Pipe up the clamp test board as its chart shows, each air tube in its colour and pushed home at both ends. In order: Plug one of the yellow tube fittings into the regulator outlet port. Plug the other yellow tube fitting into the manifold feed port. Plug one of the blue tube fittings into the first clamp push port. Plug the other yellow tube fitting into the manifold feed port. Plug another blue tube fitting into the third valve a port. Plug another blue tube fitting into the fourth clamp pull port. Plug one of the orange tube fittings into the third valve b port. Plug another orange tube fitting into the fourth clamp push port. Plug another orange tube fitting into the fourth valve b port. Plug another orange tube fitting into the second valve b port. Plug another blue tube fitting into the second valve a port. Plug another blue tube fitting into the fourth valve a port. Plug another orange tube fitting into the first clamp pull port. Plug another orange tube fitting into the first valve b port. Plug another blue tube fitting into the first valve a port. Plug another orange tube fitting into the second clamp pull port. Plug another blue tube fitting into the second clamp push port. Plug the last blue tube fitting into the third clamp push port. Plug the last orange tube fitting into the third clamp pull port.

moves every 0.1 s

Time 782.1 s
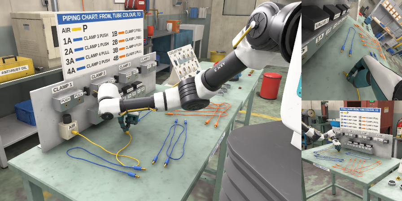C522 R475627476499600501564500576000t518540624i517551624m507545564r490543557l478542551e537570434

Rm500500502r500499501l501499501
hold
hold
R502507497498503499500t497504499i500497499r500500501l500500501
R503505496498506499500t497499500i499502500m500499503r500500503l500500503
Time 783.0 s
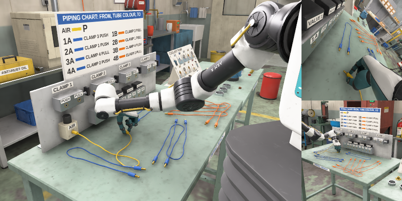C522 R476629475500600499573501568004t516533624i516561625m506544570r490539563l479539558e534570432

Rt498496501m500500502
R502500499500501500500m500500502
R502501499t500498500m500500502r500501501
R501502499m500500502r500501501
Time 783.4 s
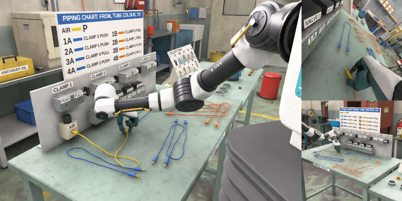C522 R476629475500600499575501567007t515531625i515562625m506544572r490539565l479539559e533570431

Rm500500502
hold
Rt500500501
Rt500501500
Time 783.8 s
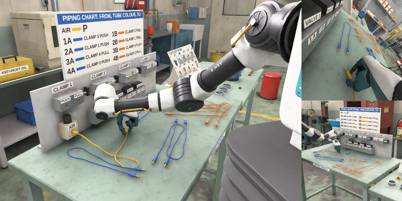C522 R476629475500600500575500567008t514530624i515561625m506544574r490540566l479539559e533570431

Ri499502500
R502500499500500501500
R502495499502500502500
R503489499505499504500t501501500
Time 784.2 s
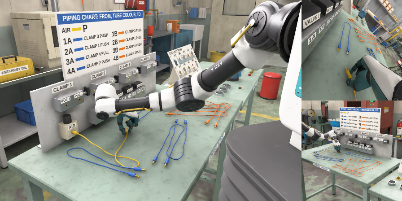C522 R476628475499600500575501567007t514531624i515563625m506544574r490540566l479539559e534570432

R503482499507497507500
R503478499508494508500i500499500
R503475499508490509500
R502480498506490507500
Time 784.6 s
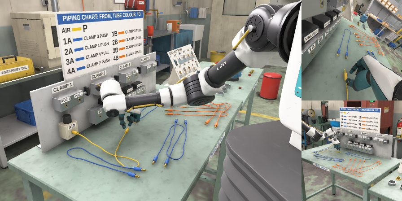C522 R476621475487599511569501573006t515531624i515562625m506544574r490540566l479539559e545567441

R501489498503494503500
R500496499
hold
hold
